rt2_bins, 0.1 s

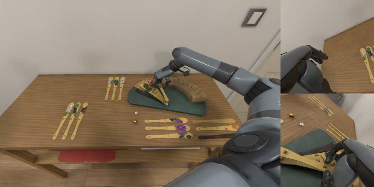R 567 -375 61, 0 0 -100, 44 90 0, 6, tips 17 30 107, 25 61 109, 6 45 66, -13 42 59. L 516 319 295, 0 0 -100, -100 0 0, 96, tips 17 13 122, 29 -106 123, 6 -107 125, -18 -107 121. Base. Head -25 46. Camera 123 -34 567, 63 -29 -72, -42 -91 0

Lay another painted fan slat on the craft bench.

0 128 128 130 128 128 128 255 128 128 128 128 128 128 128 128 128 128 128 128 128 128 128 128 128 128 0 128 128 128 128 128 128 128 128 128 128 128 128 128 128 128 128 128
